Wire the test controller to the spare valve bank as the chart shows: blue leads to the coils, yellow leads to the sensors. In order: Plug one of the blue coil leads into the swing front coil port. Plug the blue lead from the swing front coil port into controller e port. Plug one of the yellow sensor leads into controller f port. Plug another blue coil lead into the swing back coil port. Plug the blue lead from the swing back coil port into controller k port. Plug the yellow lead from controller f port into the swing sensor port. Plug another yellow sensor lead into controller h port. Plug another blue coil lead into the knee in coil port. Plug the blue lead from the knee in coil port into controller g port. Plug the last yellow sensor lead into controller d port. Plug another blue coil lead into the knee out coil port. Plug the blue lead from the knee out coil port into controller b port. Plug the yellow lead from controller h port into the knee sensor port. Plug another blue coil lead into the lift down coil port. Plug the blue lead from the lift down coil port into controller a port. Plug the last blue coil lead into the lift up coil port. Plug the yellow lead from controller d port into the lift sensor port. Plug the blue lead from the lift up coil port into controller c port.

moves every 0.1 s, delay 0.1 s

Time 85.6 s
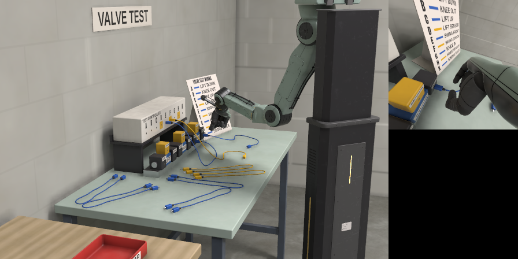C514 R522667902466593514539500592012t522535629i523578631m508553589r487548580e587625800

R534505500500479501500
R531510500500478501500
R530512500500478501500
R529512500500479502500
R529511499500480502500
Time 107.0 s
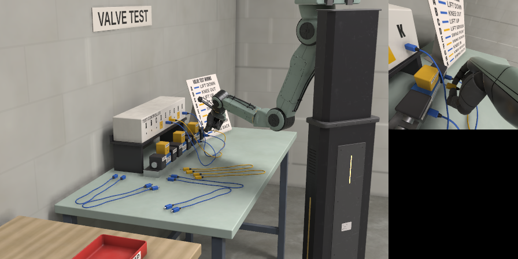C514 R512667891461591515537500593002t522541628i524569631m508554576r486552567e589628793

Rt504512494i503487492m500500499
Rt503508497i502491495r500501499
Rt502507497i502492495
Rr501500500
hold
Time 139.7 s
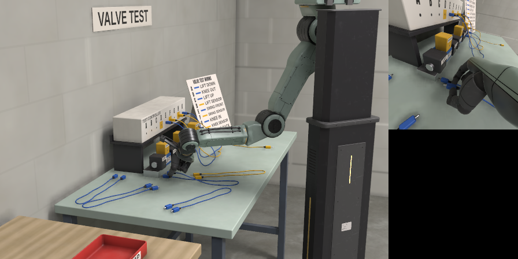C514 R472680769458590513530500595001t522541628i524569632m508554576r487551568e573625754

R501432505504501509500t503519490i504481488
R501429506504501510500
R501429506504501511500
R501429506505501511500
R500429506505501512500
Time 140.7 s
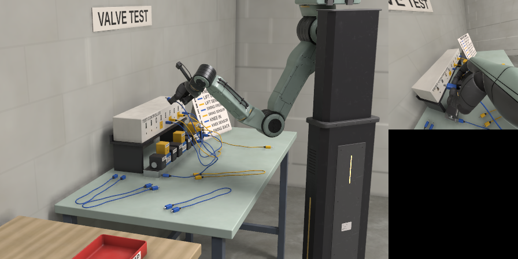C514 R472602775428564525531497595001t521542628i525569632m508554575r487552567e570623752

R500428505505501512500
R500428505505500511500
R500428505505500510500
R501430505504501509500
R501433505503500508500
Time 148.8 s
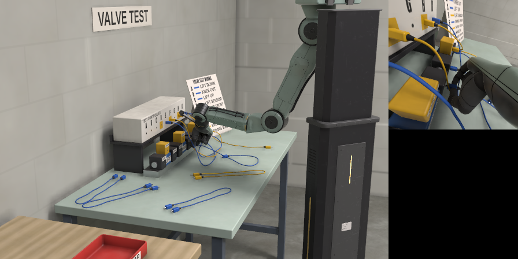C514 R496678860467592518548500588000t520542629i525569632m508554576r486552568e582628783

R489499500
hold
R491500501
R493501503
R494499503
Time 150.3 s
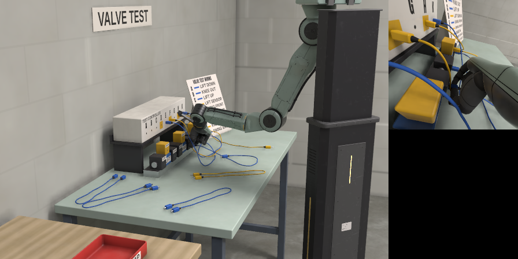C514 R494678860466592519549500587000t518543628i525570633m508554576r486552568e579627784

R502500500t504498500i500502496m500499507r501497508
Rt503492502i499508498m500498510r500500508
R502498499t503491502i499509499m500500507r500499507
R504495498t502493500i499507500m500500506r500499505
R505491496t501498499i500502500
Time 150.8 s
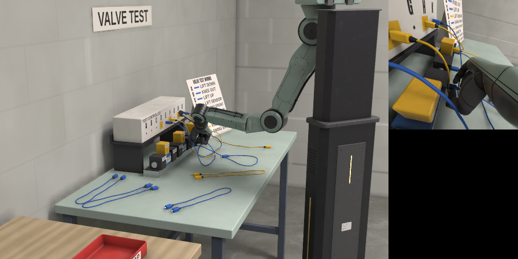C514 R495678860466592519549500587011t522535630i523578631m508553587r487549578e581627784

R505487494t500501499i500499500
R508486493
R510487492
R509490493
R507494496
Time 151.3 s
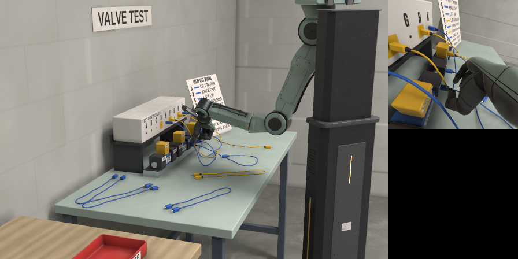C514 R499671856466592519549500587011t523535629i523578631m508553589r487549580e585629781

R503497498
hold
R500500500
hold
hold
R505494499500499500500
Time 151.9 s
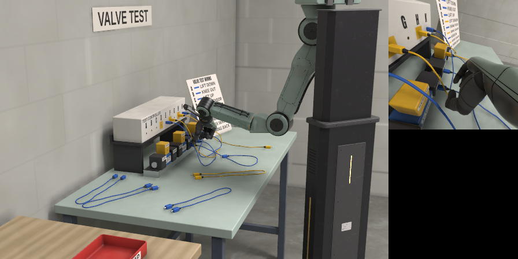C514 R501670855466592519549500587011t523535629i523578631m508553589r487549580e587630780

R512489498500496500500
R521492499500489500500
R528498500500481501500
R530506501500475501500
R529512503500474501500
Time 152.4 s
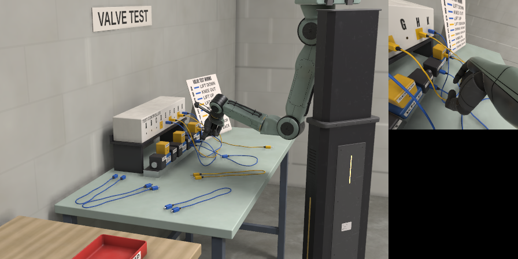C514 R511667854462592511528500596011t523535629i523578631m508553589r487549580e598633777

R527514503500475502500
R525512502500477502500
R525509501500479502500
R525507502500481502500
R524505502500481501500
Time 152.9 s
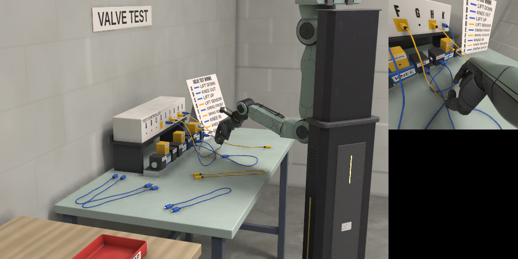C514 R525673855459591492483501599011t523535629i523578631m508553589r487549580e615635768

R524503503500481501500
R524503504500481500500
R524504504500480500500
R521507503500481500500
R516513500500483500500
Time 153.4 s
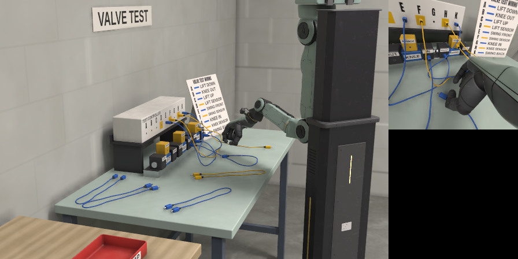C514 R539675856463590478448500585011t523535629i523578631m508553589r487549580e616635767

R509515498500488500500
R502514497500494500500
R498510497
hold
hold
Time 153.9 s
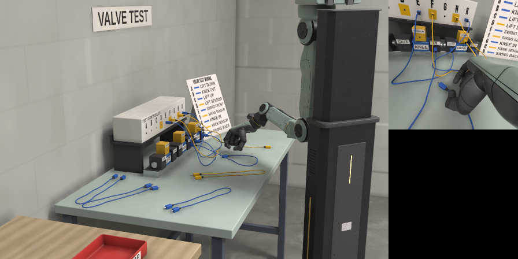C514 R541682854467590472436500577011t523535629i523578631m508553589r487549580e615635770

hold
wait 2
R495503497500501500500
R489506495500503500500
R486509494500504499500
R486510493500504499500
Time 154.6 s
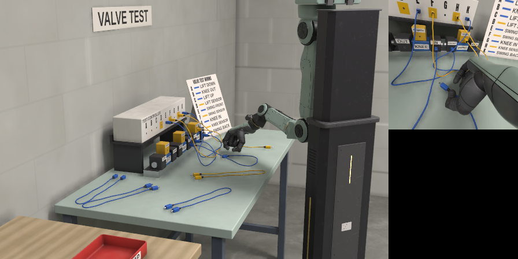C514 R539683853467590473437500578011t523535629i523578631m508553589r487549580e615635769

R490512495501503500500
R494513497501502501500
R497512498
R499510499
R500506500
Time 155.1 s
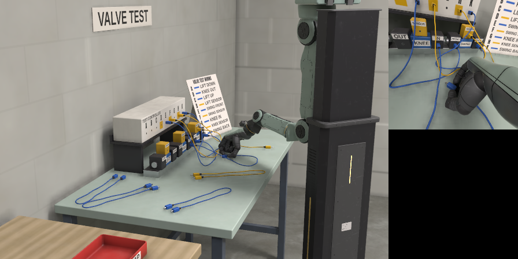C514 R534690851466591475441500581011t523535629i523578631m508553589r487549580e616635768

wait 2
Rt499500501
hold
Rt498499501
Rt498499501
hold
Rt498501501i500499501
Rt499504500i501495500
hold
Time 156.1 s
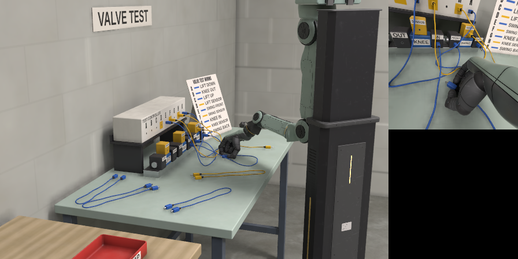C514 R534691851465591475441500581010t523536628i524577631m508553589r487549580e616635768

Ri500495500
Rt499502501i500495501
hold
Rt499500500i500498499
Rt500508496i502492495m500500497r500500497
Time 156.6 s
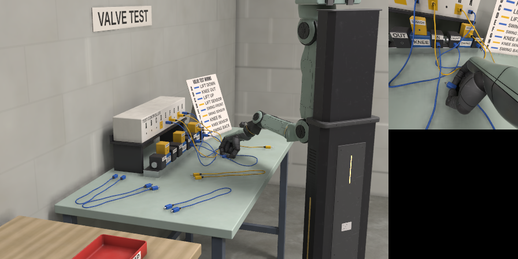C514 R534691851465591476441499581003t523539629i524570631m508553589r487549580e616635768

Rt501514492i503486491m500500496r500500496
Rt501516492i503485491m500500496
Rt501517493i503483491m500500496r500500497
Rm500500496r500500497
Rt502517492m500500496r500500497
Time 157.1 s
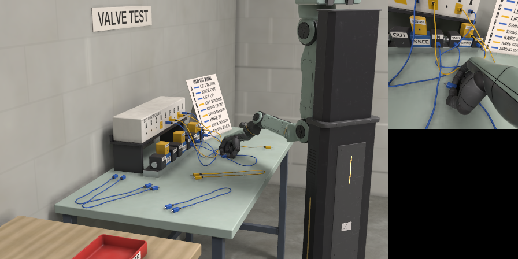C514 R534691851465591475441499581001t523541627i525569630m508553583r487549575e616635768

Rm500500496r500501497
Rm500500496r500501497
hold
Rm500501497r500501497
R500501500
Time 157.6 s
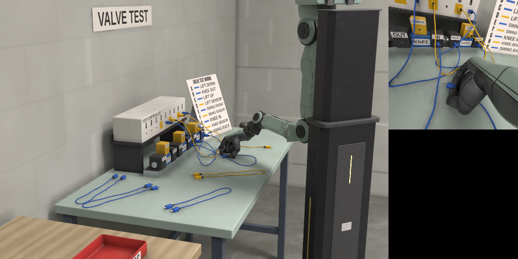C514 R534691851465591476441500581001t523541627i526568631m508553578r487550570e616635768

R499494500500501499500
R497485502500502499500r500501498
R490473507499506500500t503513494i502487492m500501499
R482464512499512500500t503511495i501489493
R474465516499516500500i500488492
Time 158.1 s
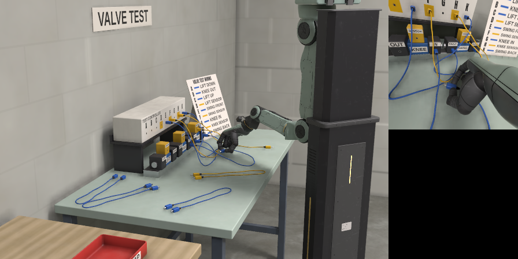C514 R531682853464591477448501585001t522541627i527568631m508554575r487551567e615635769

R468469518499519500500t503514494i501486491
R464472519499521499500t503516492i503484490
R463472520500522499500t503517492i501483489
R462471519500522500500i495484489
R460468518500522500500
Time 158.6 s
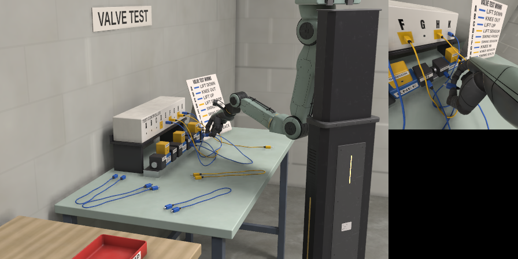C514 R512665865459591491484502599002t522541628i526569631m508555575r487552567e605634779

R460465516500521500500
R461463515500520500500
R464465514499521500500
R468468512498521500500
R475488510497516499500
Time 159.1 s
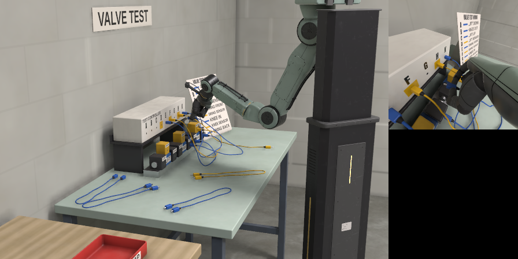C514 R491646874458591507525504597002t522541628i526568631m508555575r487552567e581625792

R482510509497509499500
R486516507
R489509505
R493503502
Rt505516492i502484490
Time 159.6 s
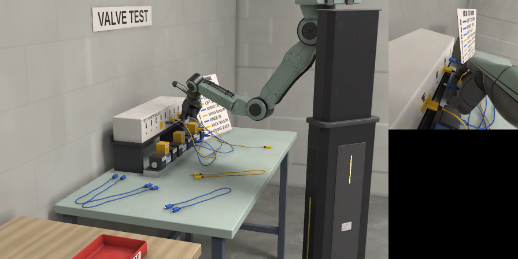C514 R482649878460591509537507593002t522541628i526568631m508555575r487552567e568617798

Rt504512494i501488492
Rt504508497i501492495m500500499r500501499
Rt502507497i501493496r500501500
Rm500499500
hold
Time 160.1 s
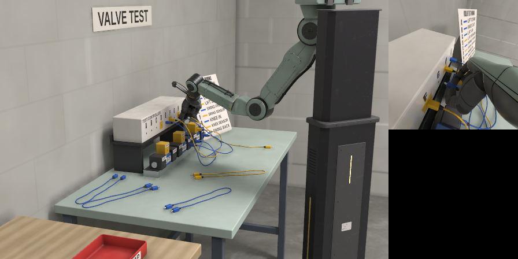C514 R482649878460591509537506593002t525540628i524568631m508554575r487552567e568617798

hold
R496500503499493500500
R493499505499486500500
R493499504500490500500t501508497i501492496m500500501r500499500
R494500503t502510495i502490494
R493500502t501507497i501493496
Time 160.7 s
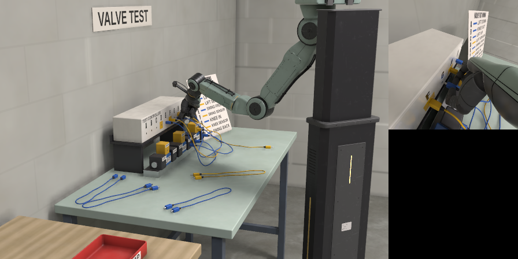C514 R479649879460591503524507597002t524540628i524568631m508554575r487552567e568617800

R493499501
R495500502t501508497i501492496
Rt502510496i502490495
Rt502512495i502489494
Rt503514493i503487492
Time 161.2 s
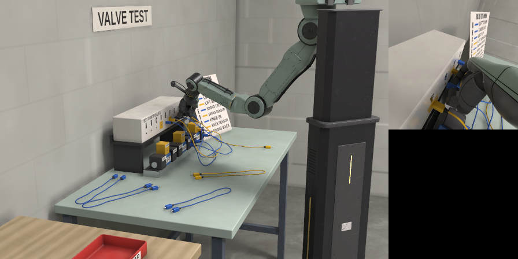C514 R477649880459591504524507597002t524540628i524568631m508554576r487552567e566615801

Rt503516492i503486491
Rt503518491i503484490
hold
hold
R496501500500501502500
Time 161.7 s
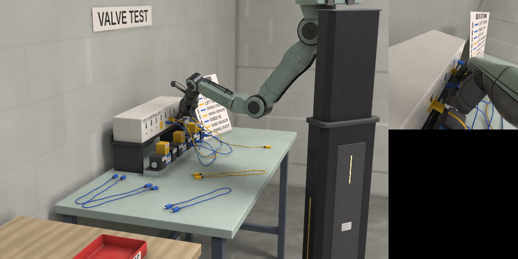C514 R477649880459591504524507597001t524541628i525568631m508554576r487552567e566615801

R495501500501502505500
R493500500
R491499500
R491500500
R491501500
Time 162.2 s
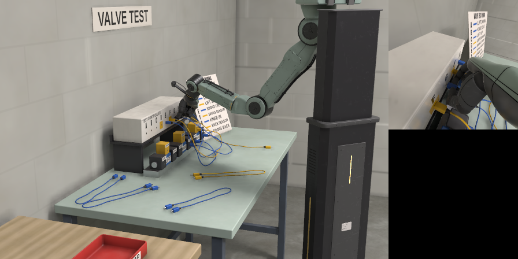C514 R476649880456590506526507596001t523541628i525569631m508554576r487552567e567616800

R492501501500500500500
R492501502
R493500502
R494499502
R494498501
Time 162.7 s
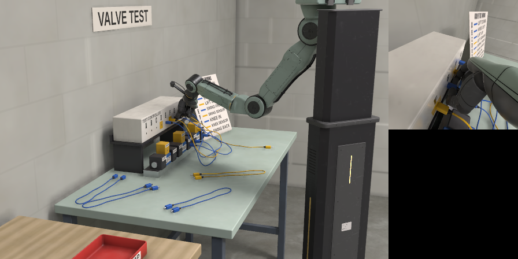C514 R475649881456590506527507596001t524541628i525569631m508554576r487552567e566615800

R493497500
R492498501
R491499501
Rt502517491i503483490
hold
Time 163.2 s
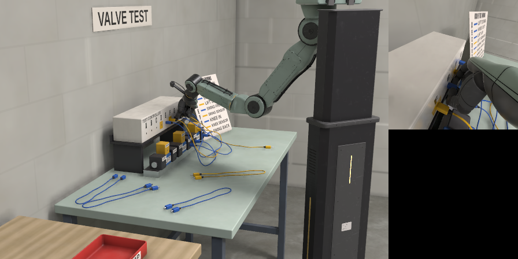C514 R475649881456590506527507596001t523541628i525569631m508554576r487552567e566615800

hold
hold
R497500501t501509496i502491495
R501500500t501500500i500499500
R502501500t500499500i500501500
R501500500t500499500
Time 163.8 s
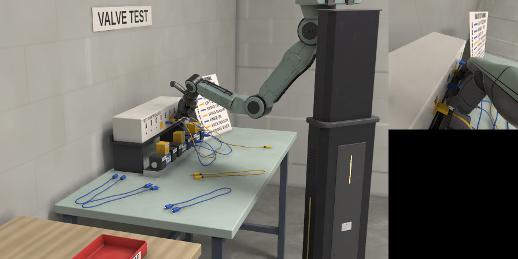C514 R475649881456589506526507596002t522540628i524569631m508554576r487552567e566616800

R502499499t500499500i500501500
R504496499t500499500i500501500
R506491499t500496499i500504499
R508486498t500495500
R510485496t500497500i499504500m500499503r500499503
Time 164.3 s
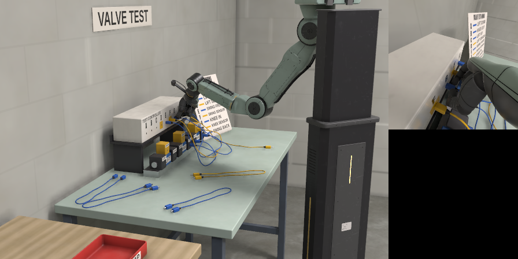C514 R477647880456589506526507596006t522538628i524572631m508554576r487552567e567616800

R511486495t500501500m500498508r500497507
R510490496t500503500m500498509r500497509
R508494498m500500507r500498507
R505497499t500501501m500501506r500500505
Rr500500503
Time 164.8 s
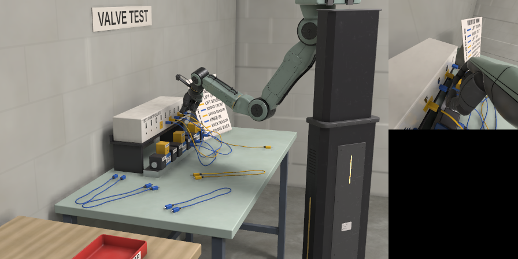C514 R482640878456589506526507596008t522537628i524575631m508552585r487548576e570618799

Rr500500502
hold
Rr500500501
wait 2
R504495496500499500500t500498500i500502500
R509492488500498500500
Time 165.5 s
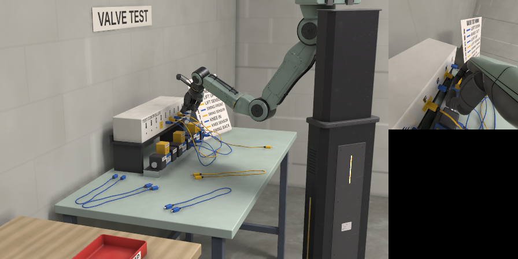C514 R483640878456589506526507596008t522537629i523576631m508553589r487548580e570618799

R514498473500495500500
R515507459500492500500
R512516450500491500500
R509523446500490500500
R506527445500489499500
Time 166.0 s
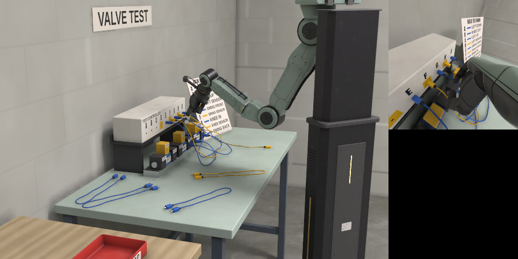C514 R489641861455589502516506599011t522535629i523577631m508553589r487548580e580626789

R503528445500489499500
R502528445499490499500
R502527445500490499500
R504525444501489499500
R507523444500488500500
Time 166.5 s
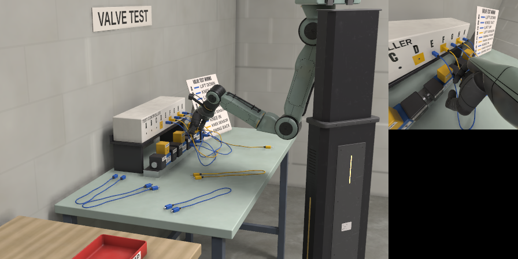C514 R491656830457590494496505600011t522535629i523577631m508553589r487548580e597633774

R512521445500487500500
R517521447501486500500
R519522449502486501500
R519522452501486501500
R514523460500488501500
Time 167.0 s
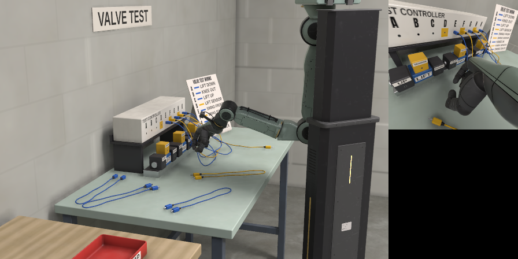C514 R498669799460591487472501596011t522535629i523577631m508553589r487548580e617635767

R507523470500491501500
R501519482500495500500
R498514492
R498507497499499500500
hold
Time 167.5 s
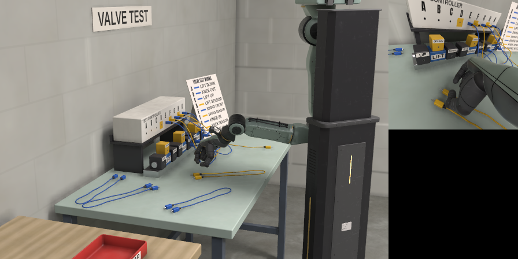C514 R501679785462591484460499591011t522535629i523577631m508553589r487548580e625635767

hold
hold
hold
R502504501500498500500
R503508501500495500500
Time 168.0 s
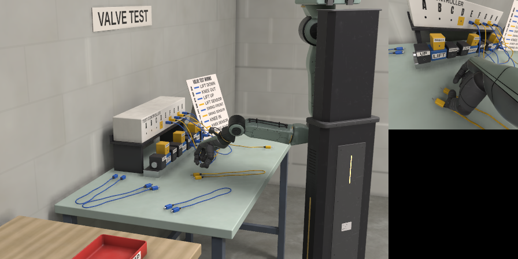C514 R501680784462591482458500591011t522535629i523577631m508553589r487548580e625635767

R504513502500494500500
R504517502500495500500
R503517501500496500500
R501514500
R499510499500499500500
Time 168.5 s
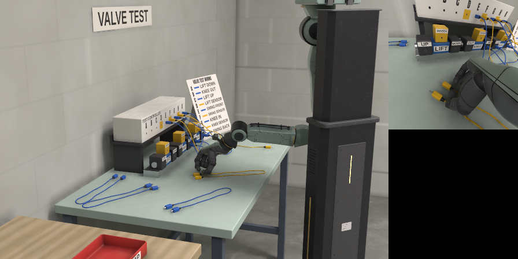C514 R503688785464591479450500587011t522535629i523577631m508553589r487548580e628634766

R497506499
R495503499
R492501498
R492501498
R494502498
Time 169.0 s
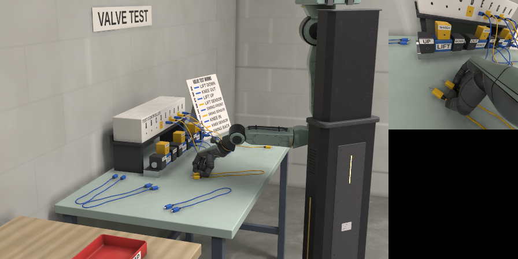C514 R500690784464591479450500586011t522535629i523577631m508553589r487548580e626635766

R497502499
R499503500
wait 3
Rt500499501
hold
Ri499501500
hold
hold
Rt500503500i500497500
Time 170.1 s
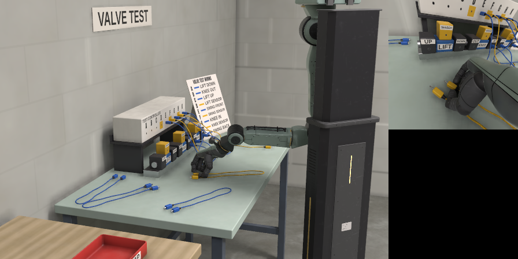C514 R499691784464591479450500586011t522535628i523578630m508553589r487548580e624635766

R500503500t500504500i501495500
hold
Ri500496501
Ri500496501
Rt499502501i500495501
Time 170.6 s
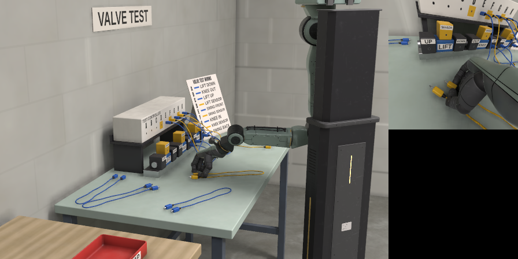C514 R499691784464591479450500586004t523539628i524572631m508553589r487548580e624635766

Rt500501499i501497498
Rt501510496i502490495m500500497r500501497
Rt501517492i503484491m500500496r500500496
Rt501518492i503483491m500500496
Rt502518492m500500496r500500497
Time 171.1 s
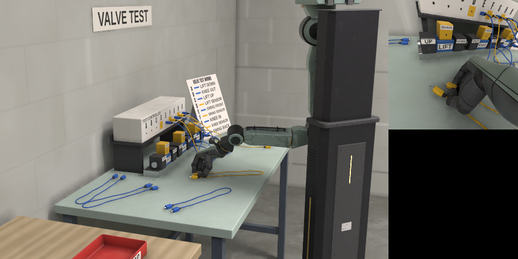C514 R499691784464591479450500586001t523540628i524569630m508553586r487548577e624635766

Ri503482490m500500496r500500497
Rt502518491m500500496r500500497
Ri502482489m500500496r500501497
Rt502519491m500500496r500501497
hold
